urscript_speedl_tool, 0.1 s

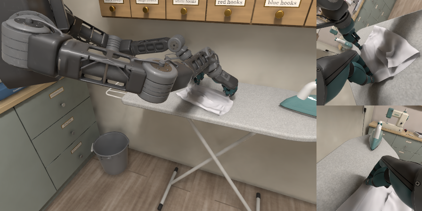R 301 492 819, 14 94 29, 88 2 -48, 0, tips 15 49 124, 15 63 126, 6 44 65, -10 41 57. L 183 494 946, 24 94 23, -68 -1 73, 0, tips 15 -39 125, 17 -53 126, 6 -45 63, -10 -43 56. Base. Camera 1407, -2 56 83, 100 4 0

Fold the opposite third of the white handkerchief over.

speedl(in_tool([0.002, -0.004, 0.001, 0.00, 0.00, 0.00]), a=5) # right
rq_move(254) # right
set_thumb([0.000, 0.010, -0.006]) # right
set_index([0.000, -0.014, -0.007]) # right
set_middle([0.000, 0.000, 0.000]) # right
set_ring([0.000, 0.000, 0.000]) # right
speedl(in_tool([0.000, 0.000, 0.000, 0.00, 0.00, 0.00]), a=5) # left
rq_move(255) # left
set_thumb([0.000, 0.000, 0.000]) # left
set_index([0.000, 0.000, 0.000]) # left
set_middle([0.000, 0.000, 0.000]) # left
set_ring([0.000, -0.001, 0.011]) # left
set_base([0.000, 0.000, 0.00])
